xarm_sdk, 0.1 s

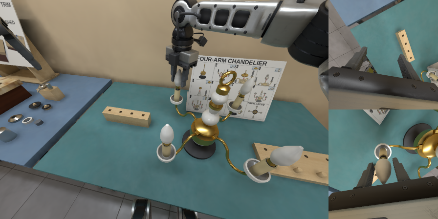R 519 -59 235, -1 0 -100, -76 -65 1, 45. L 365 353 357, 20 8 -98, 64 -77 7, 76. Base. Head 0 46. Camera 121 0 477, 70 0 -72, 0 -100 0
right.set_servo_cartesian([519.0, -58.9, 235.1, 179.6, 0.1, -49.5])
right.set_gripper_position(348)
left.set_servo_cartesian([365.3, 352.8, 356.6, 176.0, -12.1, 40.4])
left.set_gripper_position(586)
base.move(0.0, 0.0, 0.0)
head.move(-0.1, 45.8)

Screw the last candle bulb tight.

right.set_servo_cartesian([518.2, -58.5, 234.7, 179.7, 0.0, -29.7])
right.set_gripper_position(39)
left.set_servo_cartesian([365.2, 352.9, 356.7, 176.0, -12.1, 40.4])
base.move(0.1, 0.0, 0.0)
head.move(0.0, 45.7)
